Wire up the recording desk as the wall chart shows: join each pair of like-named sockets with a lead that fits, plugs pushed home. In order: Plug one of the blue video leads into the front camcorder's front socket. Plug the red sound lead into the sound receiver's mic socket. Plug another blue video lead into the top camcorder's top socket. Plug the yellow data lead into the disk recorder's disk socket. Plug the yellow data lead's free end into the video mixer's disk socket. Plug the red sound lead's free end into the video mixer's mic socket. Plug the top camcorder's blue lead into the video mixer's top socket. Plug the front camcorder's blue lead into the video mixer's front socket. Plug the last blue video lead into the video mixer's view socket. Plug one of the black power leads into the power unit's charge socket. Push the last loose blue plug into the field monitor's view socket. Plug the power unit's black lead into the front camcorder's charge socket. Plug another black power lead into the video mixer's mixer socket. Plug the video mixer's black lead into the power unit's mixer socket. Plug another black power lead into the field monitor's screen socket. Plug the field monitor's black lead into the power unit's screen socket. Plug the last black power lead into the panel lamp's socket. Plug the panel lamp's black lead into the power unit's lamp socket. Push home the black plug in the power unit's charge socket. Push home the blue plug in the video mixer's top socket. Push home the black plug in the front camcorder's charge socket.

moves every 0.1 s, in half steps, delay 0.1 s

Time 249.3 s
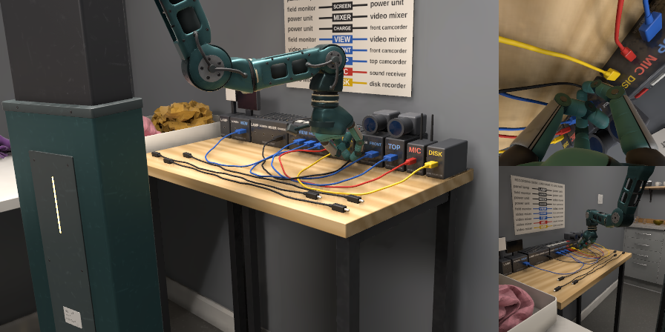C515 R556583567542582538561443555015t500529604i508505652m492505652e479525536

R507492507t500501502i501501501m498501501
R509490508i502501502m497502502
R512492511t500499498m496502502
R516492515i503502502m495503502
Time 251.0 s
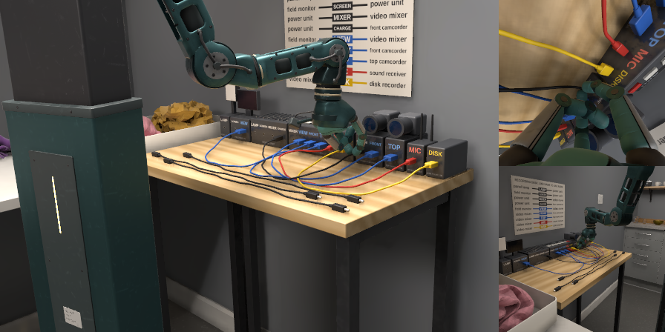C515 R557580568542583537562444555015t500528604i508505652m492505652e482524537

R515508510
R516506509
R516500509
R515498510
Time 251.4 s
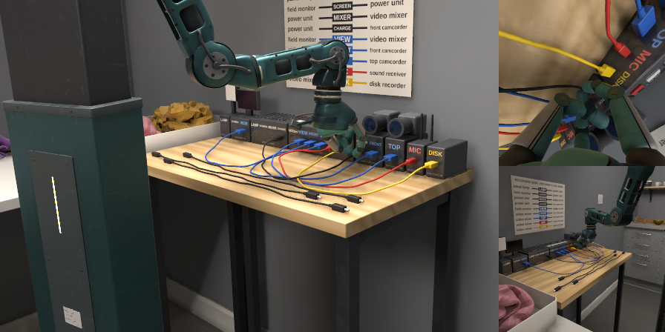C515 R557581568542583538562444555015t500528604i508505652m491505652e482524537

R513498512
hold
hold
R505500507
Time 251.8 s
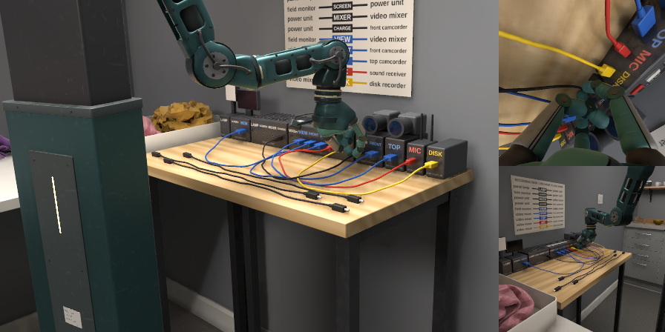C515 R557581568541583538562444555015t500528604i508505652m491505652e481524537

R496500499501500496500
R485490487501504499500i501500500m500500501
R476476470501510499500i498499499m502499500
R470470452500526500500t500501501
